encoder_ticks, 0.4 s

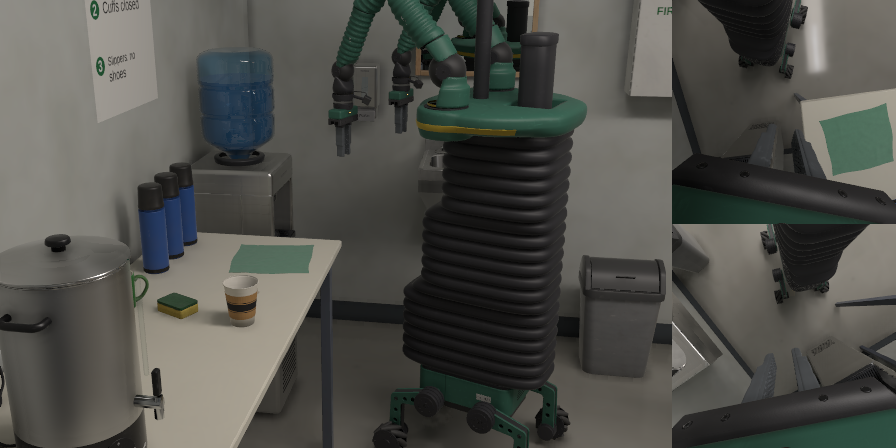R joints -3 31 -2 125 2 25 -1, 413 -195 287, -1 0 -100, 0 100 0, 26. L joints 11 31 10 125 -11 25 7, 415 207 285, 0 -1 -100, 0 100 -1, 26. Torso joints 868. Base. Camera -870 2328 875, 50 -80 -32, -85 -53 -1
2016,2395,2023,3470,2073,2331,2034,26,2171,2404,2156,3468,1928,2328,2129,26,868,0,0,2048

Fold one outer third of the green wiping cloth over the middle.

2054,2397,2033,3474,2079,2324,2000,26,2135,2395,2148,3473,1924,2331,2162,26,868,15,76,2133
